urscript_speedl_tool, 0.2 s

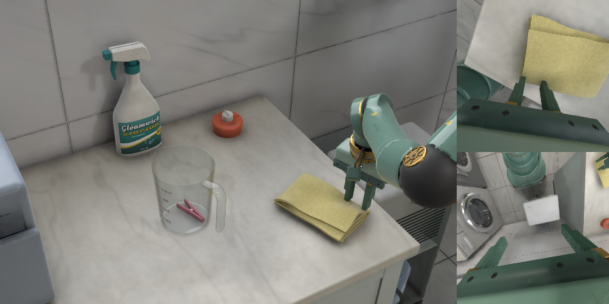R 552 545 1288, 0 100 0, -87 0 -49, 110. L 277 919 981, 0 100 0, -77 0 64, 30. Camera 1750, 1 63 78, 100 -1 0

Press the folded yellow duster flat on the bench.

speedl(in_tool([0.000, 0.000, 0.000, 0.00, 0.00, 0.00]), a=5) # right
rq_move(0) # right
speedl(in_tool([0.022, 0.000, 0.014, 0.00, 0.00, 0.00]), a=5) # left
rq_move(185) # left
